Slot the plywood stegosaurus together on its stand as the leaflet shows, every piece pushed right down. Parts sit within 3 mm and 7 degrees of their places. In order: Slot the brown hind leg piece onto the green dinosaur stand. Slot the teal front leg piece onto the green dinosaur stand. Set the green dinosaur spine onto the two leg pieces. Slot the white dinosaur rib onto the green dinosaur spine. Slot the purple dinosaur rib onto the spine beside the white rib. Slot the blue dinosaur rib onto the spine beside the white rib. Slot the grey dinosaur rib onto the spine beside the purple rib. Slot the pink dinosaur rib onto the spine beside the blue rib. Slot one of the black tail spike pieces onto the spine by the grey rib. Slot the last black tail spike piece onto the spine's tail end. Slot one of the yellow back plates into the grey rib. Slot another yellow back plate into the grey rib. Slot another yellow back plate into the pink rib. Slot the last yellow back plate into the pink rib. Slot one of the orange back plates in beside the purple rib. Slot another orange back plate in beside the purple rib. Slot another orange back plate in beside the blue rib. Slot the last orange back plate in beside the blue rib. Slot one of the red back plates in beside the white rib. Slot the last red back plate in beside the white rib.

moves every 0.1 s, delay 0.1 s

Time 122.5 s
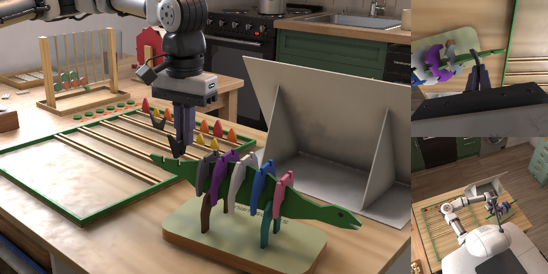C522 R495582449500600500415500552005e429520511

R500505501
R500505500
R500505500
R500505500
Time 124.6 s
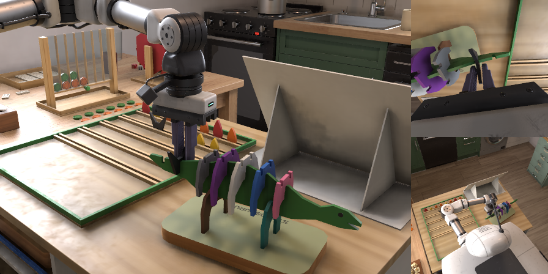C522 R495591450500600500415500553020e429525511

R500499500
R501490499
R501481500
R500475501500499500500
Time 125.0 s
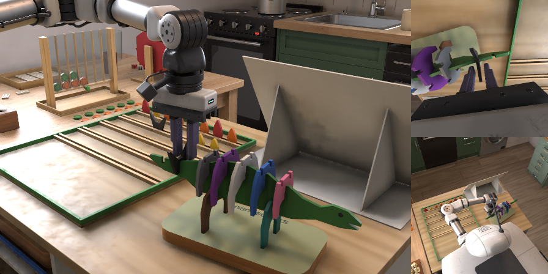C522 R495588450500600500415500553021e429524511

R499475505500498500500
R496479517500494500500
R493485531500489500500
R489492544500485500500
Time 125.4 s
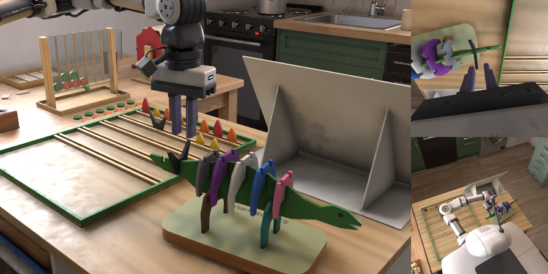C522 R494579454500600500412500547021e427519512

R488496550500483500500
R488499553500481500500
R489501554500481500500
R488503555500481501500
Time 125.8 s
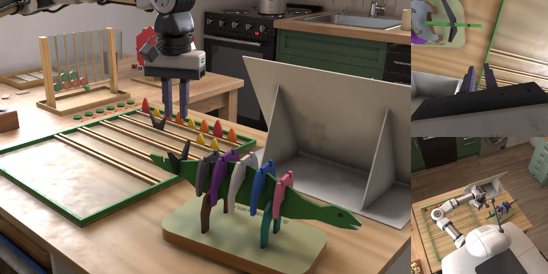C522 R489577475500600500403500524021e412518519

R487505555500481501500
R486505555500481500500
R486505555501482500500
R486505555501482500500e474506505
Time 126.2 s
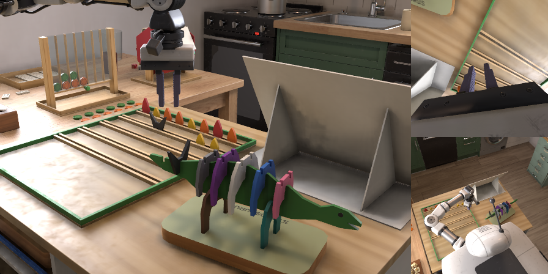C522 R484579497500600499400500497021e398519523

R488506554501481500500
R488507554500481500500
R488509554500481500500
R487510553500482500500
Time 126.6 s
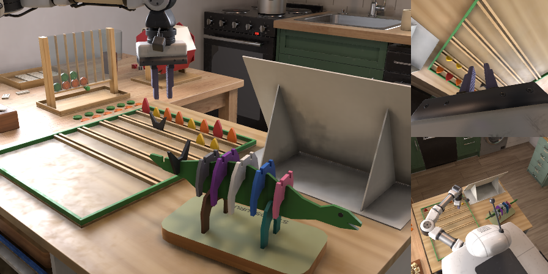C522 R478582520500600499404500471021e389521524

R488511552501482500500
R488513552501482500500
R488516551501482500500
R487520551500482500500
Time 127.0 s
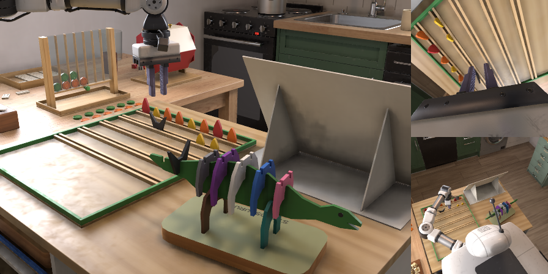C522 R473587541500600499415499447021e385524525

R488521549500483500500
R489524542501486500500
R492525533501489500500
R495524521501493500500
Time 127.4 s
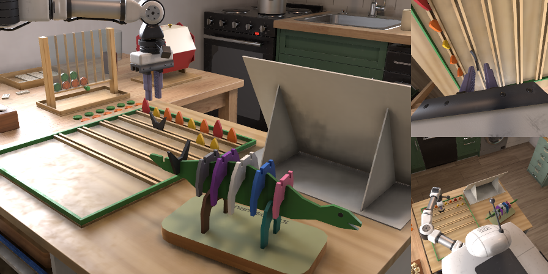C522 R468596560500600499429499430021e385529525

R499520511501496500500
R500512503
R501506500
R500502500500500500500
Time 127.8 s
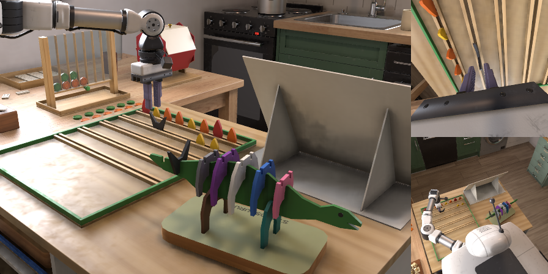C522 R467603564500600500433500426021e386533525

hold
hold
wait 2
R500507500
R500515501
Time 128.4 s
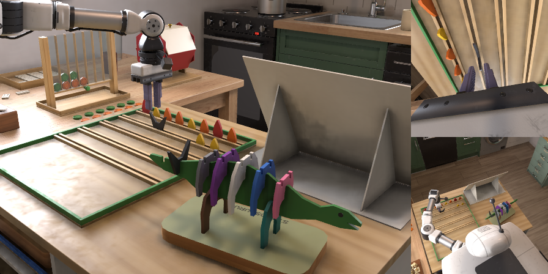C522 R467603564500600500433500426021e386533525

R500521501
R499522500
R499520499
R499516500500500500496
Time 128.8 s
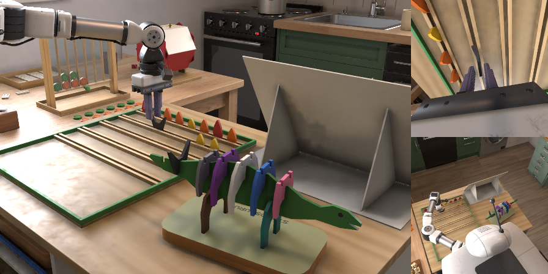C522 R467612564500600500433499426021e387537525

R501509500
R501504500
R501501500500500500506
R500500500500500500490
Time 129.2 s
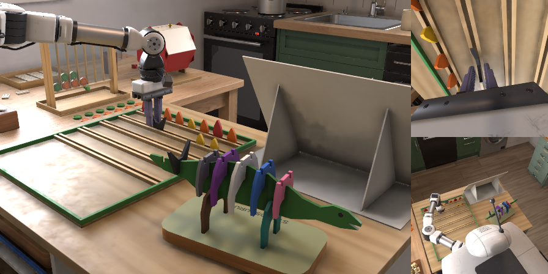C522 R467615564500600500433499426021e388540525

hold
R500500500500500500487
hold
hold
